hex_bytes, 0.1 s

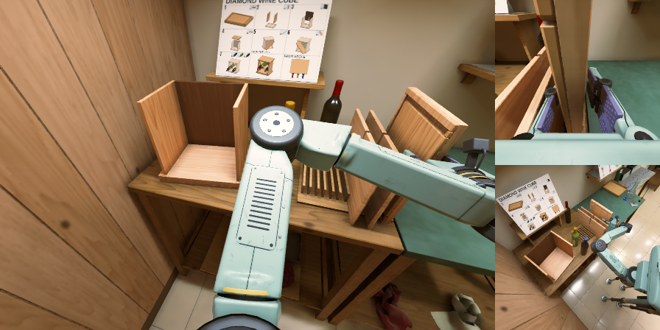R 439 284 386, 25 24 94, 96 1 -26, 35. Base. Camera 508, 0 63 78, 100 0 0

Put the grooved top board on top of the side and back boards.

77280B8788058C780DB59800800800
